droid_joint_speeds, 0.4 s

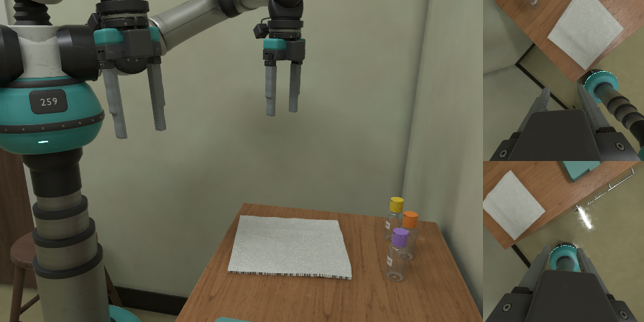R joints 107 5 -84 84 -77 96 -107, 384 90 1049, 7 5 -100, 14 -99 -4, 51. L joints 8 115 -4 105 115 -88 19, 299 415 1031, 0 0 -100, 13 -99 0, 53. Torso joints 194. Camera 954 -83 1186, -81 49 -31, 52 85 0

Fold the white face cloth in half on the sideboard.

[-0.11, -0.43, -0.07, 0.14, -0.41, -0.44, -0.07, 0.57, -0.97, 0.10, 0.46, -0.52, 0.05, 0.37, 0.31, 0.57, 0.000]
